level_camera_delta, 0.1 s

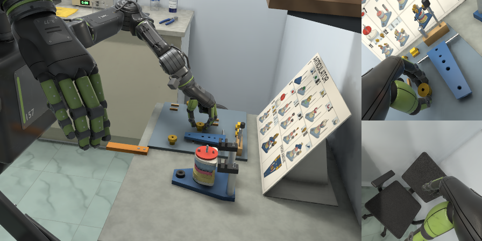R -128 265 458, 0 100 0, 73 0 -68, 96, tips 15 -12 123, 21 106 124, 4 106 125, -13 107 122, -28 104 102. L 104 610 1058, 0 100 0, -99 0 11, 23, tips 15 -27 125, 24 -65 126, 7 -65 126, -10 -40 66, -21 -39 60. Base. Camera 645, 3 49 87, 100 -7 0

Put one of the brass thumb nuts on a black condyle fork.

R500500500 L500500500500500500485t500492498i499501499m500503498r500500497l500500498 B500500500
